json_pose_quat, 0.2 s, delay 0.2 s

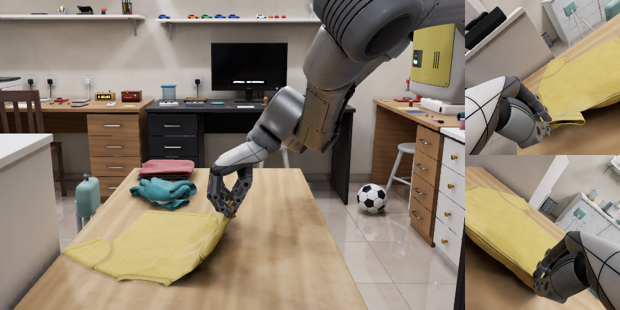R 577 -90 834, 6 0 -100, 100 -1 6, 0, tips 18 47 132, 25 60 135, 6 58 134, -11 55 132. L 571 165 895, 2 0 -100, -100 -6 -2, 0, tips 18 -47 132, 25 -60 135, 7 -60 134, -11 -56 132. Base. Camera 562 1057 1222, 1 -97 -24, -100 -1 0
{"right": {"position": [0.577, -0.090, 0.834], "rotation": [0.022, 0.711, 0.702, 0.022], "gripper": 0.000, "thumb": [0.018, 0.047, 0.132], "index": [0.025, 0.060, 0.135], "middle": [0.006, 0.058, 0.134], "ring": [-0.011, 0.055, 0.132]}, "left": {"position": [0.571, 0.165, 0.895], "rotation": [0.006, -0.727, 0.686, -0.007], "gripper": 0.000, "thumb": [0.018, -0.047, 0.132], "index": [0.025, -0.060, 0.135], "middle": [0.007, -0.060, 0.134], "ring": [-0.011, -0.056, 0.132]}, "base": [0.000, 0.000, 0.000]}

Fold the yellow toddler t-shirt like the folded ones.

{"right": {"position": [0.554, -0.088, 0.823], "rotation": [0.032, 0.711, 0.702, 0.031], "thumb": [0.018, 0.055, 0.129], "index": [0.023, 0.052, 0.132], "middle": [0.006, 0.056, 0.133], "ring": [-0.011, 0.056, 0.132]}, "left": {"position": [0.532, 0.170, 0.876], "rotation": [0.020, -0.776, 0.630, -0.017], "thumb": [0.018, -0.054, 0.129], "index": [0.023, -0.054, 0.133], "middle": [0.006, -0.057, 0.133]}}
